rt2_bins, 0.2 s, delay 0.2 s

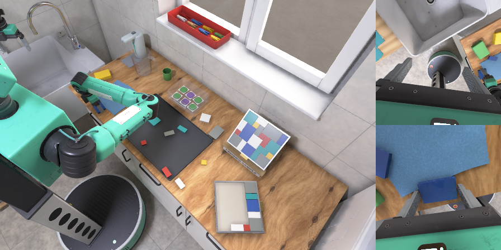R 413 142 20, 9 -3 -100, -34 -94 0, 82. L 348 508 303, 0 0 -100, 59 -80 0, 110. Base. Camera -38 -731 1065, 48 29 -83, 52 -85 0

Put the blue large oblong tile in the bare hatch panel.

0 128 128 130 128 127 128 93 128 128 128 128 128 128 0 128 128 128
